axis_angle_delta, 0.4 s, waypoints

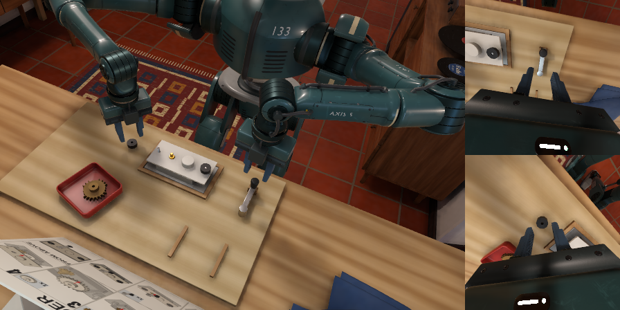R 394 -206 61, 0 0 -100, -79 61 0, 37. L 406 137 131, 0 0 -100, 7 100 0, 35. Base. Camera 875 207 737, -62 -17 -77, -39 91 11

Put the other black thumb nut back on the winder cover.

right position: 0.0 0.0 -0.3
left position: 0.1 0.4 0.0; rotation: 0.09 0.06 0.99 4.3
base: 0.0 0.0 0.0
